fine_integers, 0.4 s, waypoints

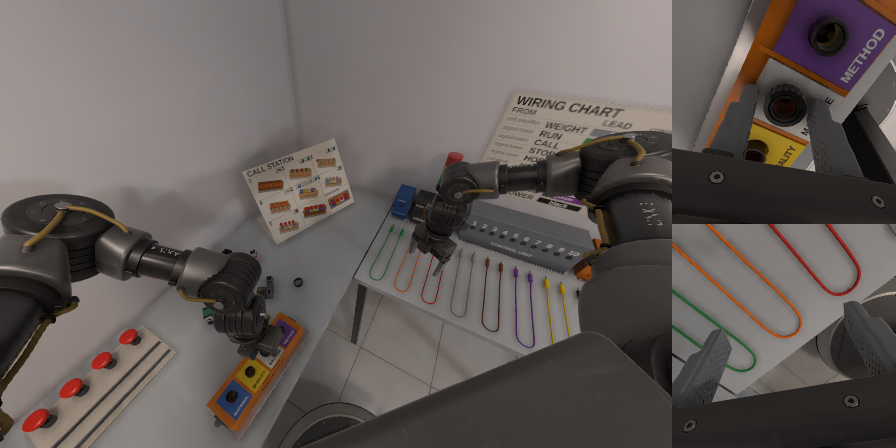R 451 -410 871, 0 0 -100, -97 -25 0, 89. L 356 94 825, 0 0 -100, -54 -84 0, 40. Base. Camera 128 -24 1459, 67 -20 -71, -29 -96 0
45148,-40997,87141,24853,-19159,-47,8950,35593,9409,82499,-30130,8749,60,3992,0,0,0

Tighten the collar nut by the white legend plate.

45151,-40985,87145,24851,-19156,-46,8950,35583,9453,82499,-30922,-5499,5,3991,13,1,2
